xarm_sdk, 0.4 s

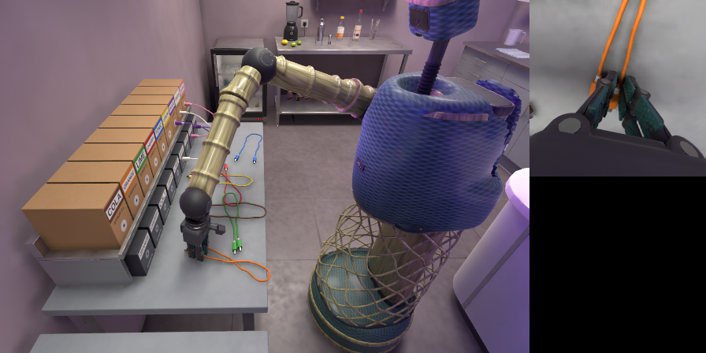R 797 168 871, 11 -5 -99, 45 89 0, 15. Base. Camera 675 780 1637, -12 -78 -61, -99 15 1
arm.set_servo_cartesian([796.9, 168.4, 870.6, 179.8, 6.7, 153.1])
arm.set_gripper_position(113)
base.move(0.0, 0.0, 0.0)

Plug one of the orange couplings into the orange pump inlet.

arm.set_servo_cartesian([794.2, 165.4, 875.3, 179.9, 6.9, 153.4])
arm.set_gripper_position(0)
